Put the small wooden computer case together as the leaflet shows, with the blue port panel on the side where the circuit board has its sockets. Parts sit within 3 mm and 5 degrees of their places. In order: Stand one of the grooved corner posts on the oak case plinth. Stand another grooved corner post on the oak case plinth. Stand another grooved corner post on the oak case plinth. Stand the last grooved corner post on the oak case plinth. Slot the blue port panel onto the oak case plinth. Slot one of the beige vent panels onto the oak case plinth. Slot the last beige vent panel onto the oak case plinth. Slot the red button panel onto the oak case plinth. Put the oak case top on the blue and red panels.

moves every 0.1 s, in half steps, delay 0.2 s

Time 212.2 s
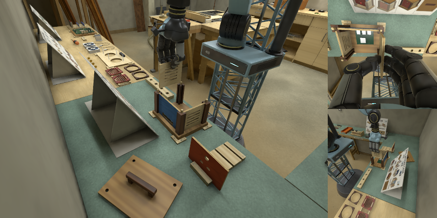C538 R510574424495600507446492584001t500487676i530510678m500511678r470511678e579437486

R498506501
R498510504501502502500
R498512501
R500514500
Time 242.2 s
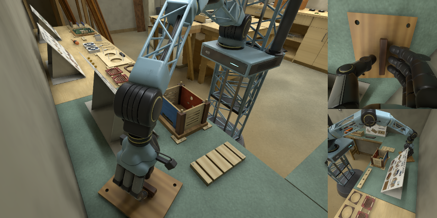C538 R486626322496600495447493416028t500473676i530525678m500525678r470525678e531508422

Rt500505500i500495500m500494500r500495500
R500498500t500505500i500495500m500494500r500495500
Rt500505500i500494500m500499499r500495500
Rt500501500i500499500m500498499r500499500
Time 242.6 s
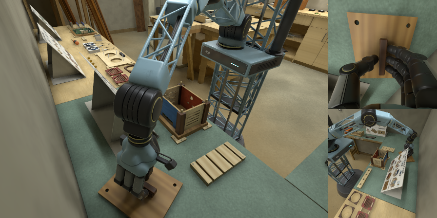C538 R486626321496600495447493416016t500479676i530519678m500518679r470519678e531508422

Rt500508497i500496498m500494498r500496498
R500498500t500516493i500492496m500489496r500492496
R500494500t500521490i500489495m500487495r500489495
R500488500r500490496
R500482500m500488496
R500480500t500520491
R500480500
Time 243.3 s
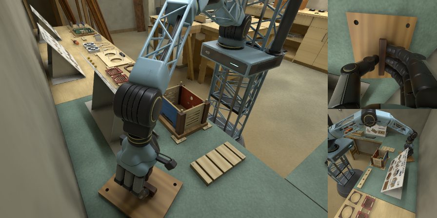C538 R486625321496600495447494415012t500481676i530517678m500516678r470517678e531508422

R498480501
R498484501
R498490501
hold
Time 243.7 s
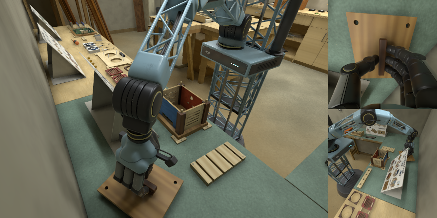C538 R486622321496600495447493416012t500481676i530517678m500516678r470517678e531506422

hold
R503482500
R506466500
R507442499e503474513
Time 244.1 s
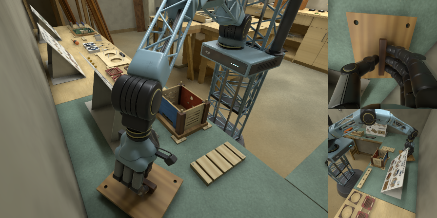C538 R486621321496600495447494416012t500481676i530517678m500516678r470517678e531506422

R508430501500502500500
R508418501500506500500
R513416499500508500500
R517414501502510499500
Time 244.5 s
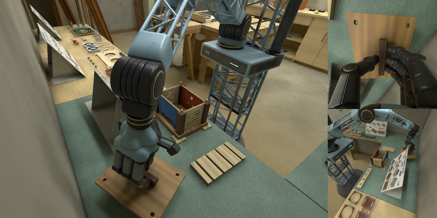C538 R487609321496600494446493416012t500481676i530517678m500516678r470517678e532501425

R519418507502510499500
R531424518500512500500
R545434527500512500500
R554450535500512500500
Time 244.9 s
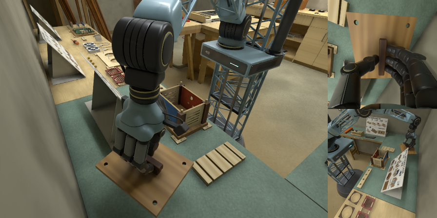C538 R491592322496600495440493420012t500481676i530517678m500516678r470517678e536492427

R558464542502512499500
R563478548502514499500
R567486550500514500500
R572492549500514500500
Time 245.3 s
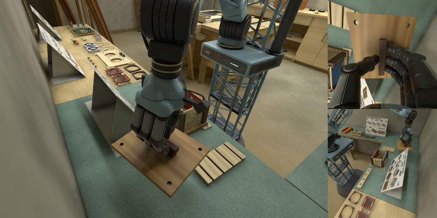C538 R502583329495600495433493426012t500481676i530517678m500516678r470517678e543479434

R570494550502514499500
R569494552502514499500
R567494553502512499500
R566494554500512500500
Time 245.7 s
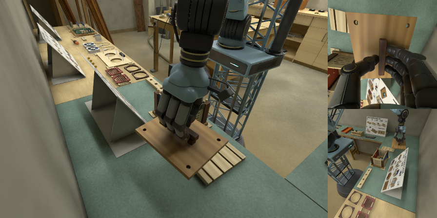C538 R516582339495600495426493433012t500481676i530517678m500516678r470517678e552466442

R558496558500512500500
R548496567502510499500e528460547
R537494574502510499500e523462551
R521494579502510499500
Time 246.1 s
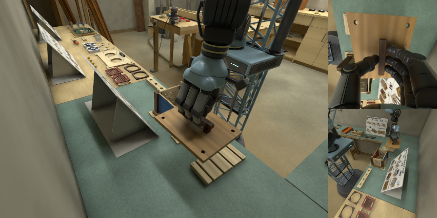C538 R529582351494600495421492440012t500481676i530517678m500516678r470517678e561457450

R510494582502508499500
R493496583
R481498582
R474498583
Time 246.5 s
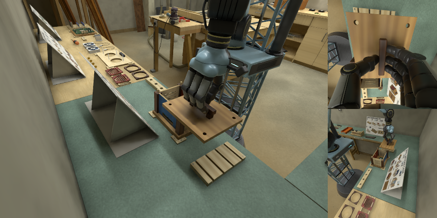C538 R533581367494600496417493445012t500481676i530517678m500516678r470517678e566449461

R474500583
R473500585
R474500583
R476500582500502500500
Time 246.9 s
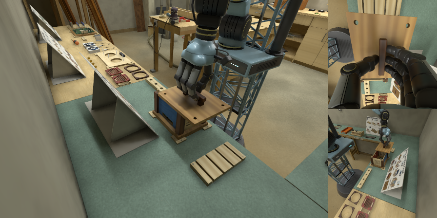C538 R528582384494600496417493445012t500481676i530517678m500516678r470517678e568444471

R478502578
R479508571
R482516558
R489524536
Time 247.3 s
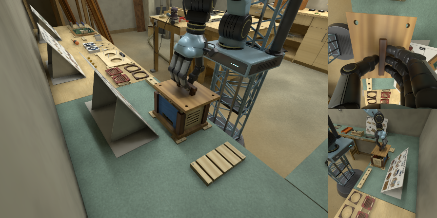C538 R523582400494600495417493445012t500481676i530517678m500516678r470517678e571440481

R495524515
R500516503
hold
hold
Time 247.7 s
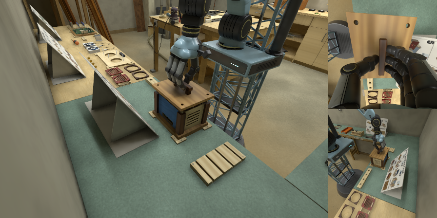C538 R521587407494600496417493445012t500481676i530517678m500516678r470517678e570440483

hold
R502500499
R503502497501498502500
R502504499
R500504500
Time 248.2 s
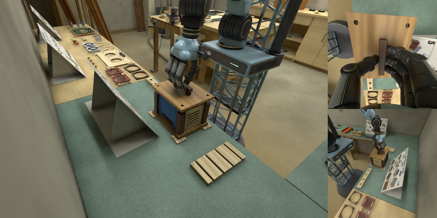C538 R522588407494600496417493445012t500481676i530517678m500516678r470517678e570440482

R500504500
R500504500
R500506500
R498506501
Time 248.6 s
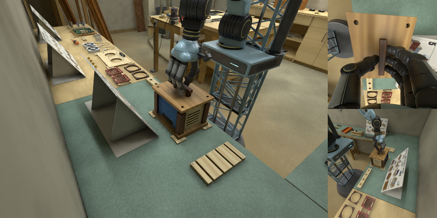C538 R522589406494600496417493444012t500481676i530517678m500516678r470517678e569441481

R500504500
R500502500
hold
R500500500
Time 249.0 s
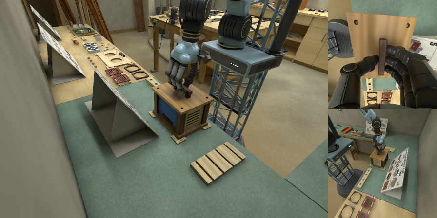C538 R522591406494600497417493444012t500481676i530517678m500516678r470517678e568441481

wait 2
R500500500
R500504500
R498508501
R500508503
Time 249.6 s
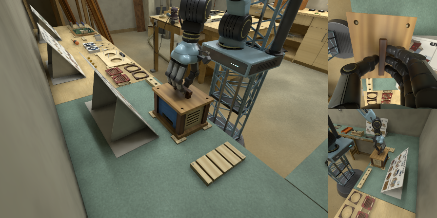C538 R522591406494600496417493445012t500481675i530517678m500516678r470517678e568441480

R500506503
R501506502
R500506500
R500508500
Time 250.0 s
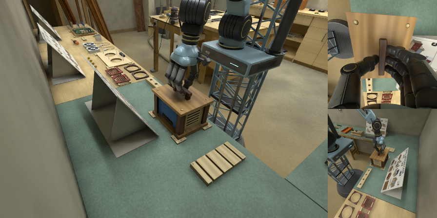C538 R521593407494600496417493445012t500481676i530517678m500516678r470517678e567442479

R500510500
hold
R500512500
hold
R500512500
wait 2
Rt500510496i500495498m500494498r500495498
R500510500t500500501i500499500m500499500r500499500
R500508500t500499500i500501500m500501500r500501500
R500504500
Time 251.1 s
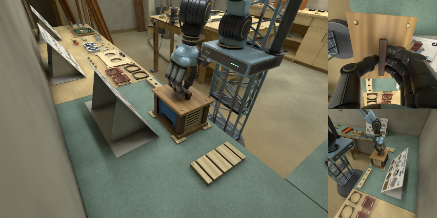C538 R522593407493600496417492445013t500481675i530517677m500517678r470517677e567442479

R501500502t500500499i500501500m500501500r500501500
Rt500500499i500501500m500501500r500501500
R500498500t500496500i500505500m500505500r500505500
Rt500490500i500510500m500510499r500509500
